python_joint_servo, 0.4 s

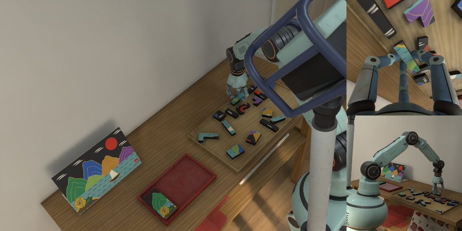R joints 18 43 85 4 45 -138, 528 -183 46, 0 0 -100, -46 89 0, 21, tips 0 -19 145, 23 12 147, -10 3 147. Torso joints 278. Base. Camera -226 748 1221, 56 -40 -73, -69 -71 -13
arm.servo_j([0.322, 0.744, 1.483, 0.062, 0.788, -2.416])
arm.gripper.move(0.021)
arm.move_thumb(0.000, -0.019, 0.145)
arm.move_index(0.023, 0.012, 0.147)
arm.move_middle(-0.010, 0.003, 0.147)
torso.move(0.278)
base.move(0.000, 0.000, 0.000)

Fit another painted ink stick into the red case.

arm.servo_j([0.176, 0.606, 1.680, 0.036, 0.718, -2.035])
arm.gripper.move(0.006)
arm.move_thumb(0.000, -0.020, 0.145)
arm.move_index(0.018, 0.010, 0.145)
arm.move_middle(-0.004, 0.003, 0.145)
